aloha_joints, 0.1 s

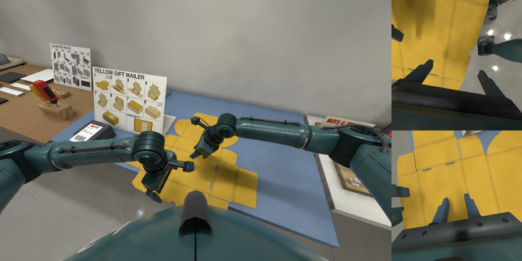R joints 69 30 -89 100 70 -54 0, 462 3 65, 17 47 -87, 94 -34 0, 36. L joints 62 37 -83 128 63 -94 -22, 323 97 81, 7 -3 -100, -94 34 -8, 107. Torso joints 389. Base. Head 0 45. Camera 111 0 540, 71 0 -71, 0 -100 0
[1.090, 0.653, -1.443, 2.238, 1.094, -1.638, -0.389, 0.97, 1.205, 0.530, -1.555, 1.743, 1.226, -0.937, 0.003, 0.33, 0.389, 0.000, 0.000, 0.000, -0.001, 0.784]

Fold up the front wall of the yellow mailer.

[1.078, 0.648, -1.454, 2.234, 1.067, -1.626, -0.384, 0.97, 1.154, 0.504, -1.573, 1.684, 1.189, -0.891, -0.019, 0.33, 0.389, 0.000, 0.000, 0.000, -0.003, 0.784]
